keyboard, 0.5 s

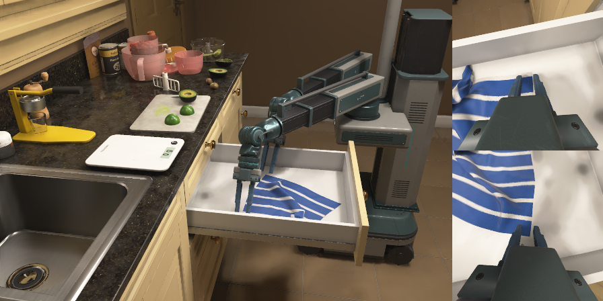R 129 760 1252, -24 85 -47, -89 0 45, 25. L 31 762 1004, -15 86 -49, -96 0 29, 24. Camera 1420, -1 48 88, 100 3 0

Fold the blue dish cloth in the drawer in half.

R> f18 s5 i9 l4 L> a2 f15 s6 i9 l2
